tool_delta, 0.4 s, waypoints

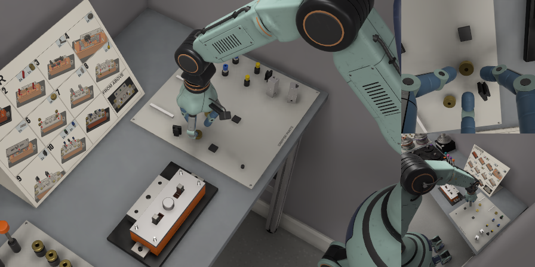R -6 1094 814, 0 100 0, -96 0 -26, 35, tips 0 -25 146, 22 13 147, -22 12 146. Base. Camera 1153, 0 81 58, 100 0 0

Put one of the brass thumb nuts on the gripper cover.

R497499540500499496501t500500500i500500500m499501500
